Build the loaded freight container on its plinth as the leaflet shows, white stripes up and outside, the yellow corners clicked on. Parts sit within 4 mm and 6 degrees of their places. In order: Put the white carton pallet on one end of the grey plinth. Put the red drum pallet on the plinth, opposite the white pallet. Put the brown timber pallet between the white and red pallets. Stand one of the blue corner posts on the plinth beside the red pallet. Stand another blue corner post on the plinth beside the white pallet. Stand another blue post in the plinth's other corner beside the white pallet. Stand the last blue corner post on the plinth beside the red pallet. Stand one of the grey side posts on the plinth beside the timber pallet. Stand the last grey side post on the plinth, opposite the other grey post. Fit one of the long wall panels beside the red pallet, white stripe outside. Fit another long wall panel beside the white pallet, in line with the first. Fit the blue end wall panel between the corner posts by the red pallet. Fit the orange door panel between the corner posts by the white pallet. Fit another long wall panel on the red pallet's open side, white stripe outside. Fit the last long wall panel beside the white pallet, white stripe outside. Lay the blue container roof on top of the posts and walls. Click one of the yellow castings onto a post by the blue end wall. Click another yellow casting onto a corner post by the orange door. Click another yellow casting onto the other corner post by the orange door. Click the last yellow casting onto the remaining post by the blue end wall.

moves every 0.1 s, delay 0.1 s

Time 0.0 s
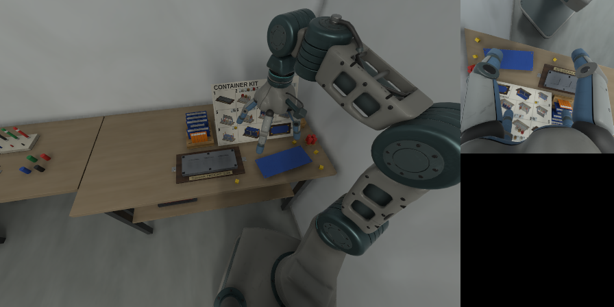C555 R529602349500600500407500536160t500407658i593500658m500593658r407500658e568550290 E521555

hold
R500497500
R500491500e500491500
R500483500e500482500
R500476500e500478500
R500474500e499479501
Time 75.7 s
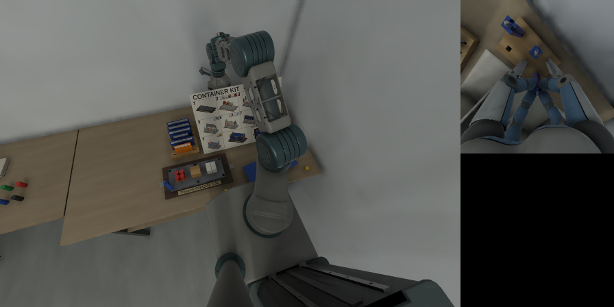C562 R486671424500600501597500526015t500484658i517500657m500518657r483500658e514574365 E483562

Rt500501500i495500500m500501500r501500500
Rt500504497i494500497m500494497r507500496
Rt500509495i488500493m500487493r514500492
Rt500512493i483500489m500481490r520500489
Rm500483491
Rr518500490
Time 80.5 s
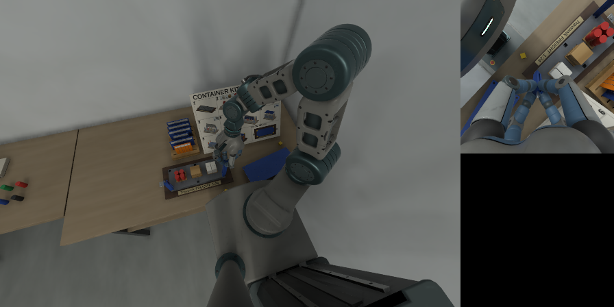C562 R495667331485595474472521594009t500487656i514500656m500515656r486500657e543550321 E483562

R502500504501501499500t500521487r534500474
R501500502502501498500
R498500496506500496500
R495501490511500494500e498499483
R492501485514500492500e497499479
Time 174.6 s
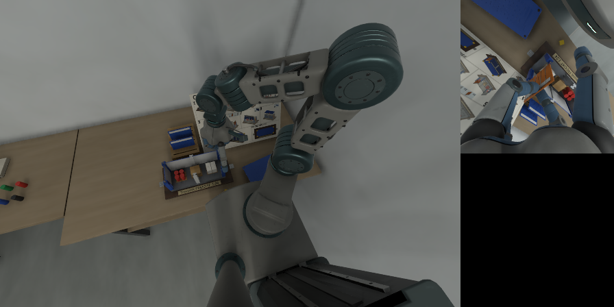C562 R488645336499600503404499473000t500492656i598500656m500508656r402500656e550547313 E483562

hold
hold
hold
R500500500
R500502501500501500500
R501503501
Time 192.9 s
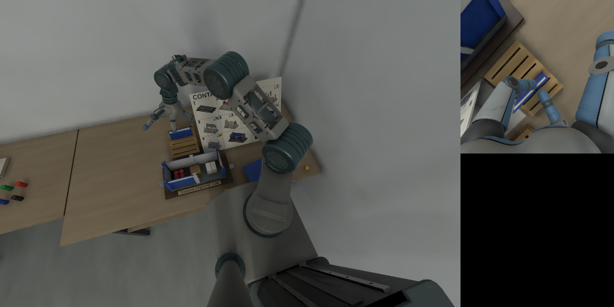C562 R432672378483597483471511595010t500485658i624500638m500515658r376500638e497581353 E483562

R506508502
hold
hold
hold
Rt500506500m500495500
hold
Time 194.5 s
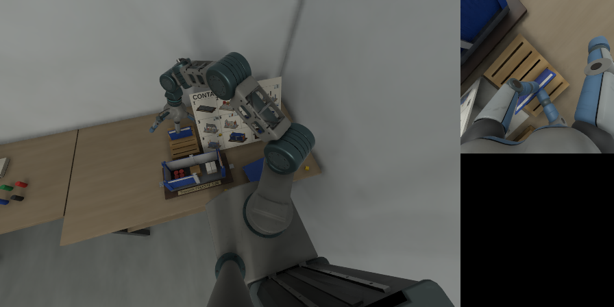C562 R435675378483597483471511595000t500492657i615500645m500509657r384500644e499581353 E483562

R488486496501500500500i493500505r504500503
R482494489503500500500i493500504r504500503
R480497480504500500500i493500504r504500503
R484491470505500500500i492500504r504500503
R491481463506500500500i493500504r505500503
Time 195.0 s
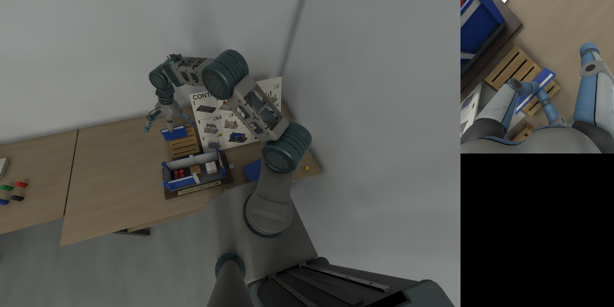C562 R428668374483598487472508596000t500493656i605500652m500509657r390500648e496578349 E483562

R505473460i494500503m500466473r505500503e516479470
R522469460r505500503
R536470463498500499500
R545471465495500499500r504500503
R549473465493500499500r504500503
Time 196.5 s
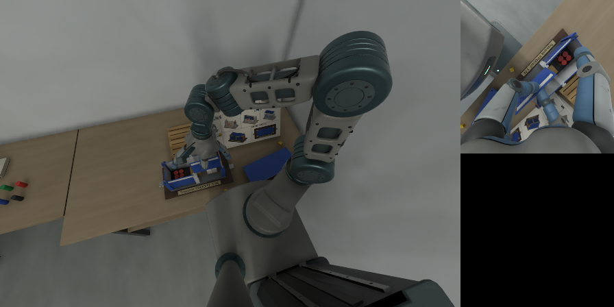C562 R474644320487599491474505596000t500493656i597500656m500509657r402500656e546548310 E483562

hold
hold
hold
R500505500503500500500
R501510501505499500500
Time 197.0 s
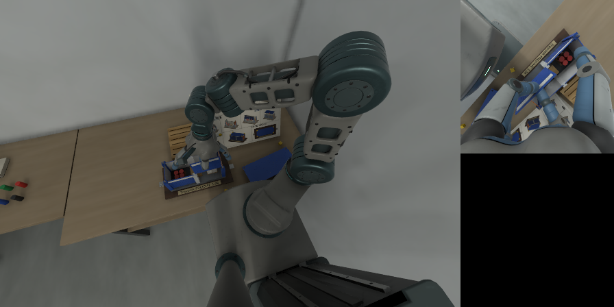C562 R474644320487599491474505596000t500493656i597500656m500509657r402500656e546548311 E483562

R501507500
R500502500501500500500
R500500500
hold
hold
R500501500
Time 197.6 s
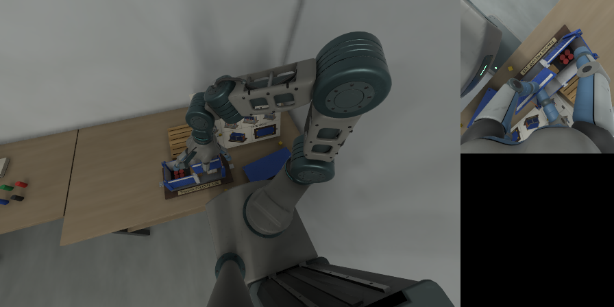C562 R475647320487599495473501596000t500493656i597500656m500509657r402500656e545548310 E483562

R500502500
R500503500
R500504500
R499503499
R498503499
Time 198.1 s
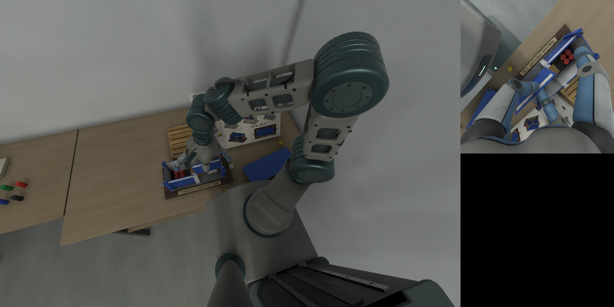C562 R475648320487599495473501596000t500493656i597500656m500509657r402500656e544548310 E483562

R499503499500501501500
R500503500
R501503502499500501500
R501504503
R501504501500500502500
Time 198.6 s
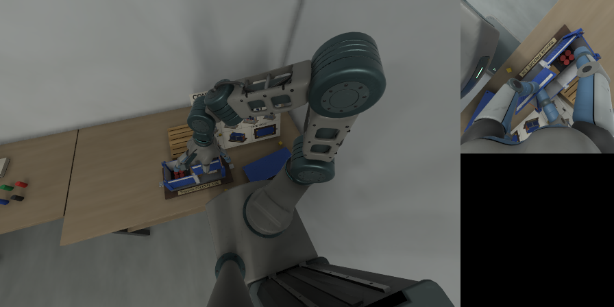C562 R474650320486599494474502596000t500493656i597500656m500509657r402500656e544548311 E483562

R502504498500500502500
R502503497
R502503498499500501500t500522486m500465472
R501503500
R501503502500500501500
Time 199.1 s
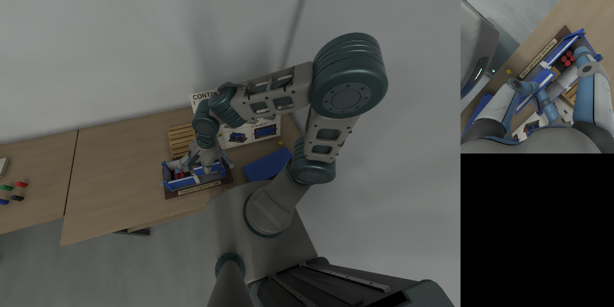C562 R475652319484598494474502596000t500493657i597500656m500509657r402500656e545548310 E483562

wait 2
R500500500
hold
R500501500t500520487m500468475r501500500
R501508501500500501500t500516491m500472481
R502516501t500513493m500476484
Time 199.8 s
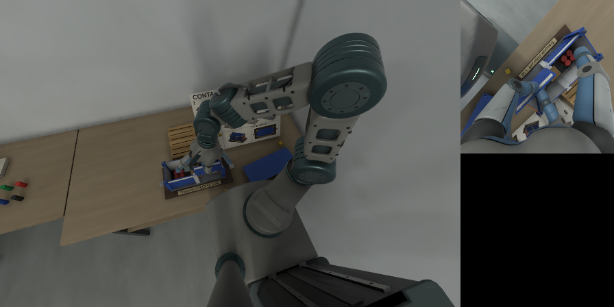C562 R475653320483598494474501596000t500493657i597500656m500509657r403500656e544549310 E483562

R501522500499500501500t500511494m500479486
R500524500t500510495m500481488
R500525500t500509495m500482489
R500523500m500483490
R500518500t500508496m500484491
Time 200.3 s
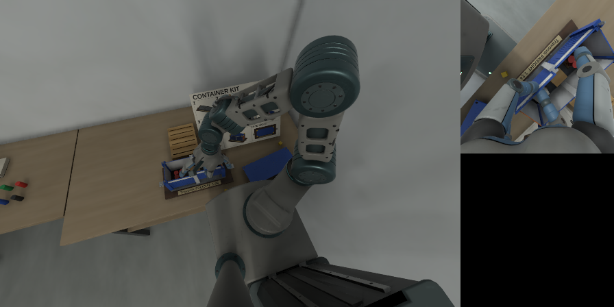C562 R475666320482598493473502596000t500492657i597500656m500509657r403500656e538551312 E483562

R501513500m500485491
R501506500
hold
Rt500507496
hold
R500501500t500506497m500489494
Rt500502499m500496498
Rt500499500m500501500
Rt500497500m500503500
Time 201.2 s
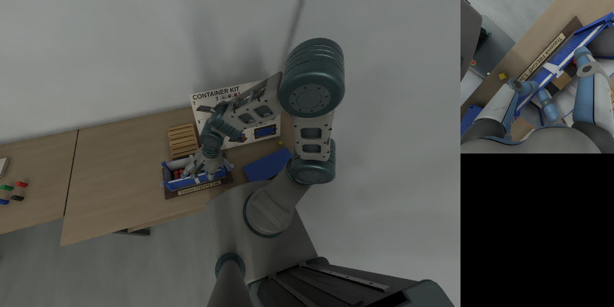C562 R476670320481598493473502596000t500491658i597500656m500510657r403500656e534552314 E483562

Rt500496500m500504500
hold
Rt500497500i503500498r497500498
Ri514500493r487500493
Ri515500491r485500491
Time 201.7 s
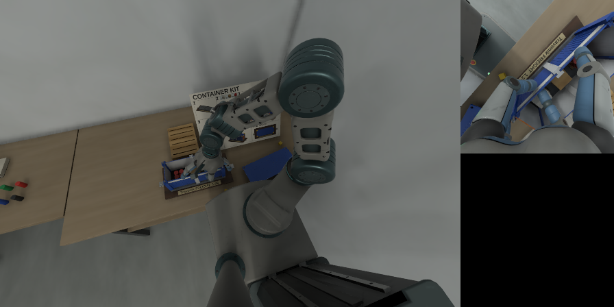C562 R476671320482598493473502596009t500486658i599500655m500514657r402500655e534552314 E483562

Ri517500489r481500488
R500498500i513500491r485500490
R502490501i511500492r489500492
R504479502i507500494r493500495
R506468502i504500496
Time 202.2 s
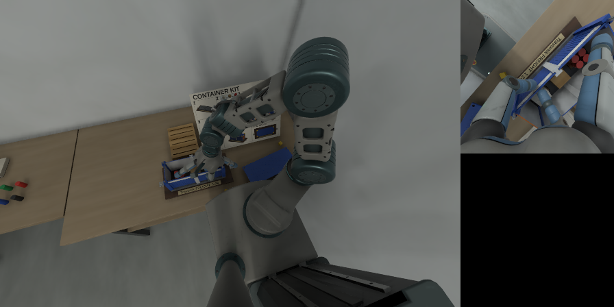C562 R476668320482598493474502596009t500486657i621500641m500514657r379500641e535552313 E483562

R507462502r498500498
R506466502
R505475502
R503487502
R501495501
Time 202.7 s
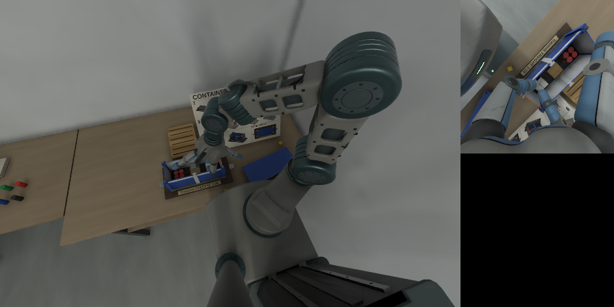C562 R479651321481598493473502596009t500486657i624500639m500514657r376500638e549548309 E483562

hold
hold
hold
hold
B496500500
B484500500
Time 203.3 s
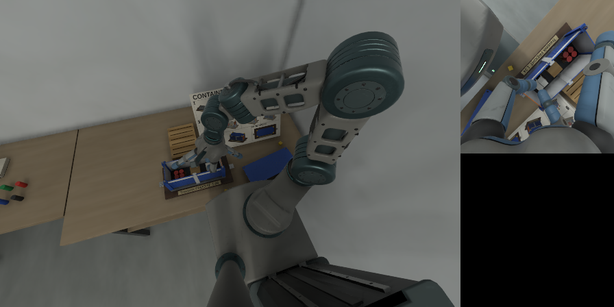C562 R479651321482598493473502596009t500486657i624500638m500514657r376500638e549548309 E483562

B468500499
B457500498
B455500497
B460500498
B472500498
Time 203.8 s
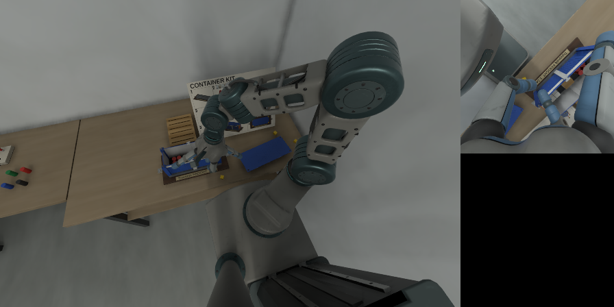C562 R479651322482598493473502596009t500486657i624500638m500514657r376500638e548548312 E483562

B487500499
R499501502
hold
hold
hold
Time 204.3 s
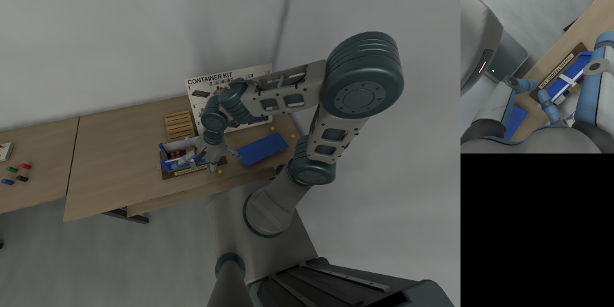C562 R479651321482598493473502596009t500486657i624500638m500514657r376500638e549548309 E483562

hold
hold
hold
R511504507t500494500m500506500
R523508515501499499500t500482500m500518500
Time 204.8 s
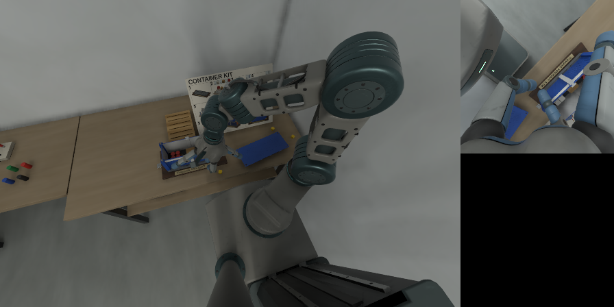C562 R480651322482598493473502596010t500485657i624500638m500514657r376500638e549548309 E483562

R537512524501497497500t500472500m500529500
R545516530501496496500t500470500m500535500
R550518532502495496500t500468501m500538500
R552518533502495495500t500474500
R552517533503495494500m500516499
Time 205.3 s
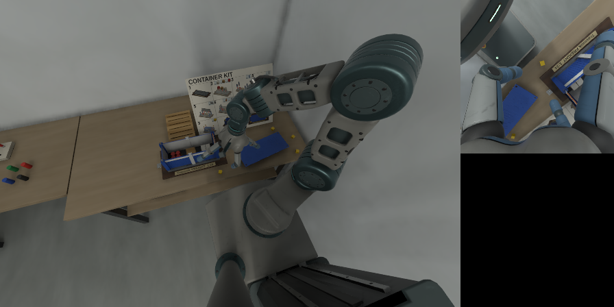C562 R502659336487599494467501594094t500444659i624500638m500557658r376500638e554547308 E483562

R552518534503495494500t500493499e503505504
R552518534503495494500
R552518533503496494500
R548519533503496495500
R544519529503497496500
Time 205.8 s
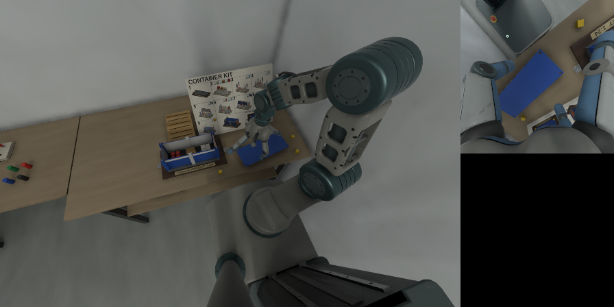C562 R530669354497600497458501591115t500433658i624500638m500567657r376500638e556550313 E483562

R531519520503498497500
R516517512
R504511505
hold
R500500500
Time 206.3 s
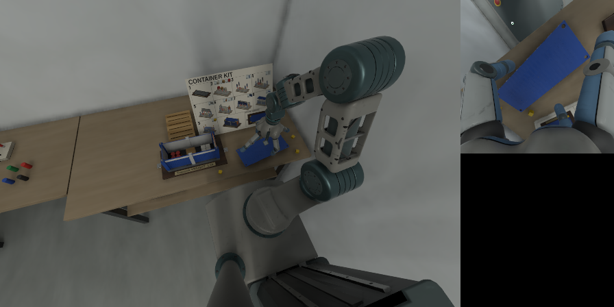C562 R541677361500600500456500590116t500433658i624500638m500567657r376500638e557554321 E483562

hold
R500502500
R499510500
R499520500
R499527501
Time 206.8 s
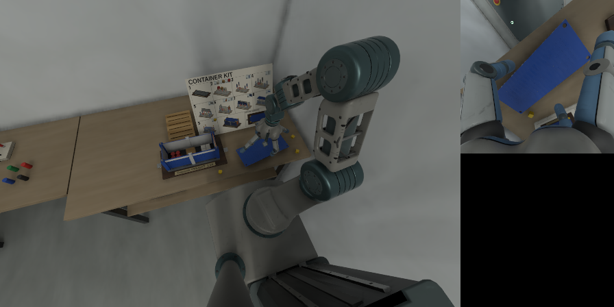C562 R541681362500600500456500590116t500433658i624500638m500567657r376500638e555555325 E483562

R500528500
R500524500501500499500e493514514
R500519500
R500511500
hold
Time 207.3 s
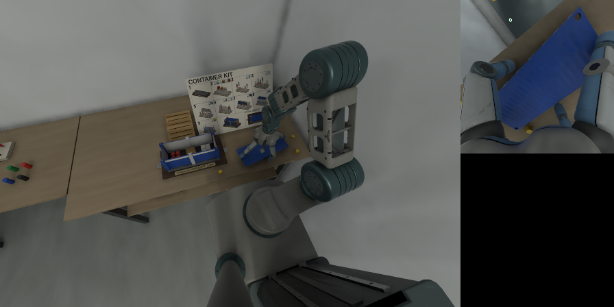C562 R541692362501600500456500590116t500433658i624500638m500567657r376500638e552562333 E483562

hold
R500499499
hold
hold
Rt500505500m500495500
hold
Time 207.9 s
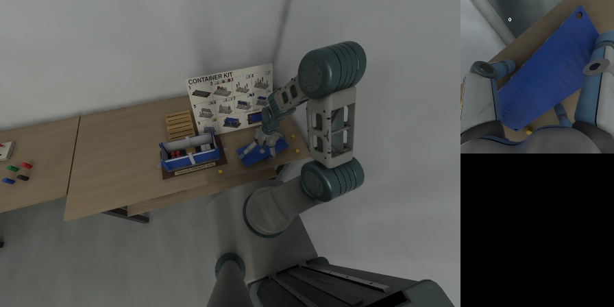C562 R541693362501600501456500590115t500433658i624500638m500567657r376500638e552562333 E483562

Rt500505500m500495500
Rt500505500m500495500
Rt500505500m500495500
Rt500505500m500495500
Rt500500499m500499500
Rt500505500i499500501m500492500r501500501
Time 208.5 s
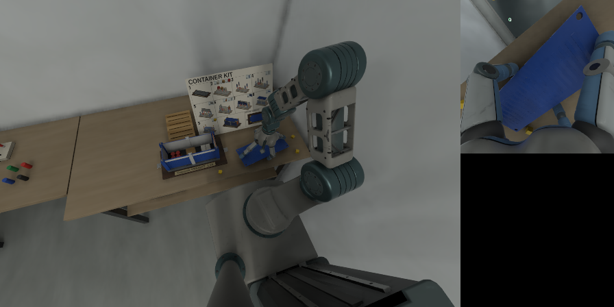C562 R541693362501600501456500590101t500440657i624500638m500560657r376500638e552562333 E483562

Rt500510499i496500503m500484499r504500504
Rt500514498i493500506m500479497r507500506
Ri493500506r507500506
Rt500514499i493500505m500478497r507500506
Ri493500505r507500505
Ri493500505r507500506
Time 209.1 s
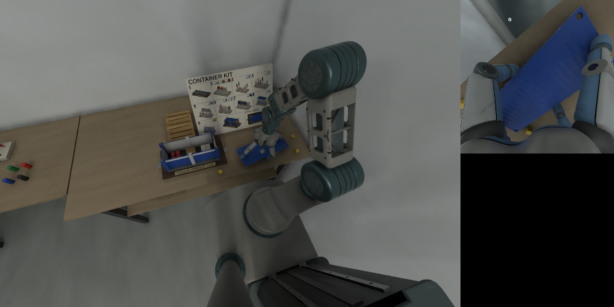C562 R541693362501600501456500590097t500442657i619500642m500559658r382500643e552562333 E483562

hold
R499492500t500514498i493500505r507500505
R495479499
R485466498500501500500r508500506
R473455497500502500500
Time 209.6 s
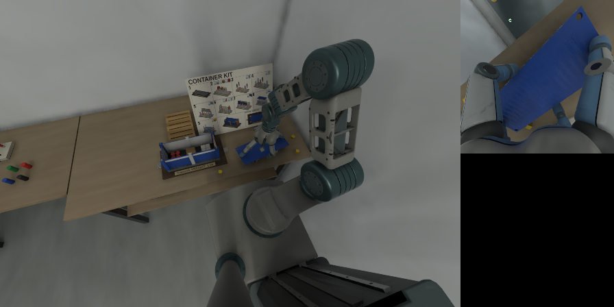C562 R539687361501600501456500590097t500442657i618500643m500559658r383500644e552559330 E483562

R462449496499502500500
R458448495499503500500
R453452494499503500500
R448458494500504500500
R442469493500504500500
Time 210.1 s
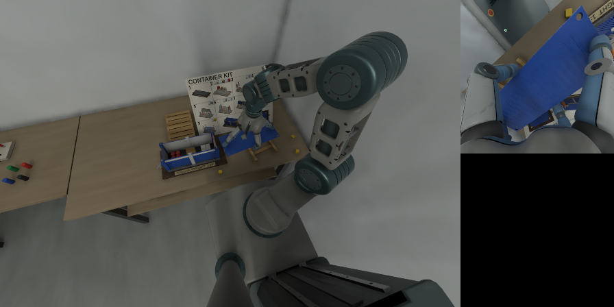C562 R518661359501600501461500592098t500442657i618500643m500559658r385500646e552550316 E483562

R436481492499504500500
R433491492499503500500
R432498492500503501500e461510516
R433503491500503501500
R434506491500503501500
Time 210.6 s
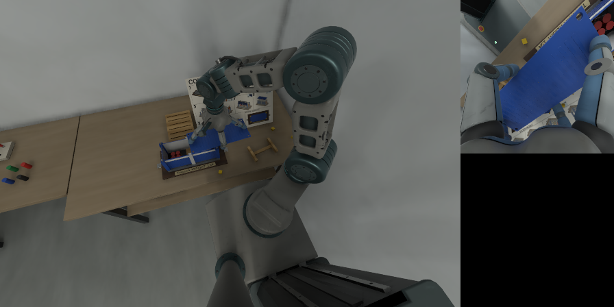C562 R484654355501600500469500595098t500442657i618500643m500559658r385500646e538551320 E483562

R435509493500503501500
R440512493500503501500
R455515493
R474518497
R490515500
